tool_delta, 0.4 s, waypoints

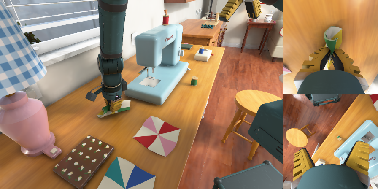R 338 88 603, 0 100 0, -96 0 -28, 87. L -130 367 493, -13 98 17, -61 -21 77, 1. Camera 402, -2 54 84, 100 4 0

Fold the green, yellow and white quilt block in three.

L500494493465498500499
